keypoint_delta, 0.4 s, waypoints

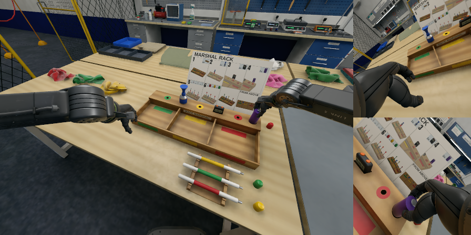R 377 409 439, 0 100 0, 22 0 98, 29, tips 14 18 104, 19 59 105, 5 59 105, -9 36 47, -18 35 43. L -163 353 313, 9 100 0, 0 0 -100, 42, tips 13 -12 105, 20 -67 105, 5 -67 106, -8 -34 56, -18 -33 50. Base. Head 0 45. Camera 525, 0 71 71, 100 0 0

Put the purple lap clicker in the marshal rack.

R500514499503500513497500483t502524492i498487496m500489496r500500500l501499500 L501500500498499495498500504t500500500r500500499l500500500 B500500501
